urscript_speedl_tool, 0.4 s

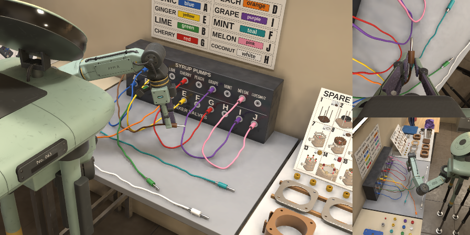R 8 776 1232, 23 97 -1, -6 0 -100, 15. Base. Camera 923, 2 52 85, 100 -4 0

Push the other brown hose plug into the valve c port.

speedl(in_tool([-0.007, -0.143, -0.091, 0.16, 0.02, -0.68]), a=5)
rq_move(255)
set_base([0.000, 0.000, 0.000])
